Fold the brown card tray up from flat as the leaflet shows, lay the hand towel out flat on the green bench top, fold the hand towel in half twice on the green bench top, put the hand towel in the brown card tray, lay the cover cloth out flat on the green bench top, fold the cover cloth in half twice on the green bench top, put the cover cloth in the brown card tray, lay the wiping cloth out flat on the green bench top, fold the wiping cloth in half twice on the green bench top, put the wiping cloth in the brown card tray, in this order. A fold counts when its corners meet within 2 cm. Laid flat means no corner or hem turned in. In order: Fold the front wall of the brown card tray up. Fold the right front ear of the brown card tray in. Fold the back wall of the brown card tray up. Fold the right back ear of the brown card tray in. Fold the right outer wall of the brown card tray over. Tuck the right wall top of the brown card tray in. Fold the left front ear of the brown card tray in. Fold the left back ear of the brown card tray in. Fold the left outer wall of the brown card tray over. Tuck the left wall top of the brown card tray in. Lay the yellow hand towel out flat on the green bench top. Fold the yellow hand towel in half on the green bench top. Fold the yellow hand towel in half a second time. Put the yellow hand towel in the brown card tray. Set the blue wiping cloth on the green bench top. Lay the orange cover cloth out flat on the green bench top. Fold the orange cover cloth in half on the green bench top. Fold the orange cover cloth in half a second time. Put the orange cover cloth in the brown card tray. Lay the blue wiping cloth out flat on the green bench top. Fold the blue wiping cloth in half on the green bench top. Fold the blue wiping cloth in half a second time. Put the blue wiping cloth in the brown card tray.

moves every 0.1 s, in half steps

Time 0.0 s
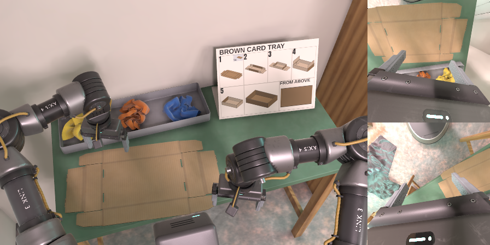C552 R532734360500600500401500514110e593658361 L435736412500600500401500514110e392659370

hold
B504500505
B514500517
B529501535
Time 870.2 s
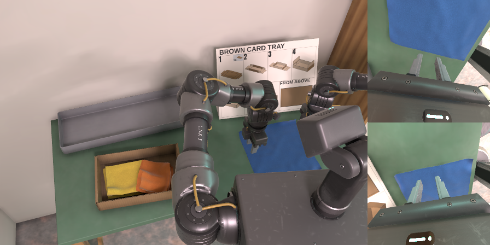C552 R614783456500600499525499403033e661685429 L559782441500600501526501403033e507687426

hold
hold
R498504514 L497504513
R495510527 L495510527498500499500
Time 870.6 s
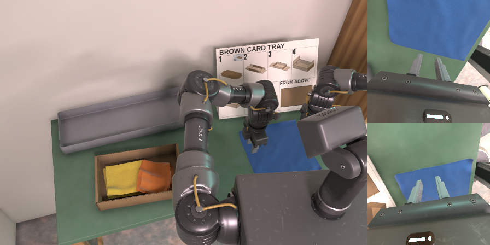C552 R615783457500600500525500403033e661685429 L559782441500600501526501403033e507687426

R491514540 L492514543
R489518549 L491516553
R486518562 L487518563
R484520571498500499500 L485518569498500499500
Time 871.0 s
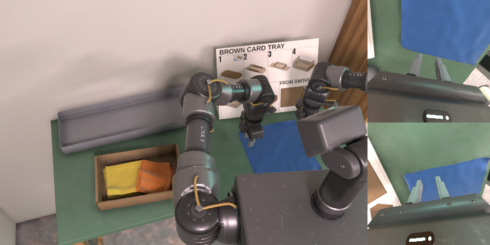C552 R613786465500600499525499403033e653688431 L558785450500600500526500403033e509689426

R485518569 L486518568
R487516560 L487518560
R492512546 L491514547500500500500
R494508534 L494508534
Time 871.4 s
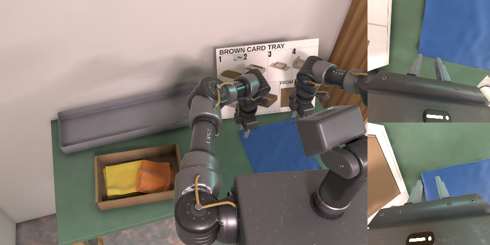C552 R610790479500600498525498403033e639693432 L555789464501600498526498403033e515693425

R499502520 L497502519
R499500507500500500500
L499500502
hold
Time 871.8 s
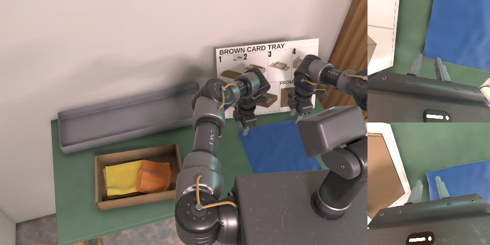C552 R609790481500600498525498403033e635694432 L554790466501600499526498403033e518694425

hold
R500500500
hold
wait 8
R500510500 L500510503
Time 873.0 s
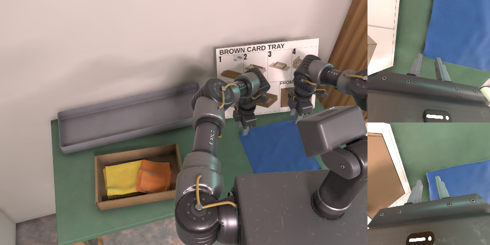C552 R609790481500600498525498403033e635694432 L554790467501600499526499403033e518694425

R503520500 L500520506
R503528500 L500528506
R502526501 L500526506
R500526500 L499526504
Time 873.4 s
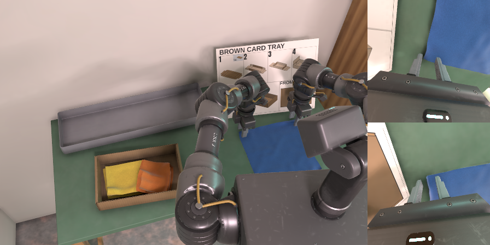C552 R610795481500600498525498403033e633698432 L554795468501600499526498403033e520698424

R501526498 L499524502
R503516500 L500516500
R501506498500500500495 L501508498500500500495
L500504497
